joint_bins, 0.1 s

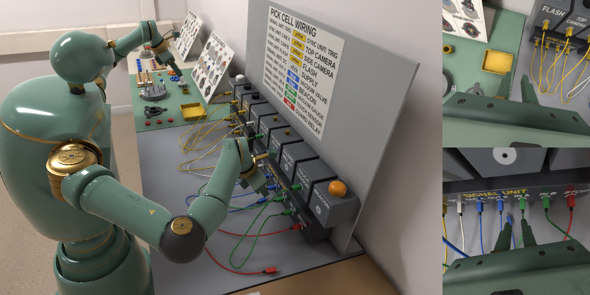R joints 94 52 -82 109 89 -87 74, 598 -232 90, 49 8 -87, 17 -99 0, 22. L joints 88 83 -41 126 129 -119 81, 455 382 256, 50 0 -87, 0 -100 0, 22. Torso joints 228. Camera 281 -844 742, 23 78 -58, 96 -29 0

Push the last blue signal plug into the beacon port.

125 123 127 125 123 130 130 50 128 128 128 128 128 127 129 50 128
